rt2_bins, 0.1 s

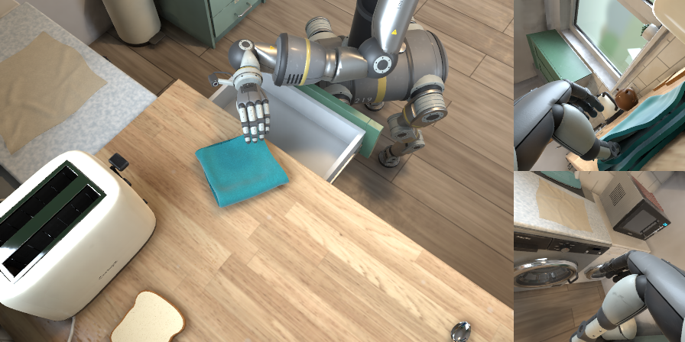R 550 23 1115, 1 0 -100, 100 0 1, 81, tips 13 -10 103, 18 89 104, 3 89 105, -11 90 102, -24 88 86. L 482 529 960, -2 81 -58, 2 -58 -81, 46, tips 13 -10 105, 17 -69 106, 3 -68 105, -11 -69 102, -23 -71 92. Camera 481 965 1696, -1 -43 -90, -99 9 -4

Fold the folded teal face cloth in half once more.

0 128 128 128 128 128 128 0 128 128 128 128 128 128 128 128 128 128 128 128 128 128 128 128 129 129 128 128 128 109 128 128 128 128 128 128 128 128 128 128 128 128 128 128 128
